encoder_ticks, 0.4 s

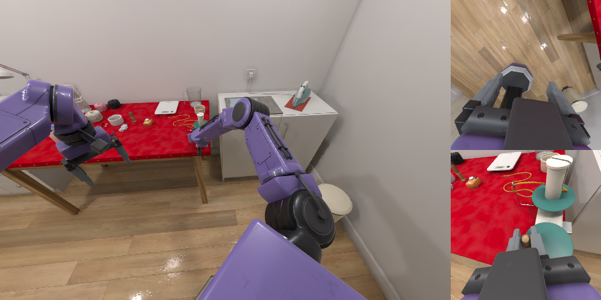R joints 113 37 15 74 23 28 -61, 709 -495 823, 76 -36 -55, -43 -90 0, 22. L joints 120 -6 69 50 91 112 -165, 548 -58 1045, 0 0 -100, 0 -100 0, 94. Torso joints 675. Camera 102 -63 1395, 46 -55 -69, -77 -64 0
3335,2468,2221,2886,2312,2367,1355,22,3409,1980,2834,2623,3079,3328,169,94,675

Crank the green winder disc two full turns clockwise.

3306,2459,2226,2828,2338,2325,1354,19,3407,1975,2832,2615,3079,3330,165,94,675
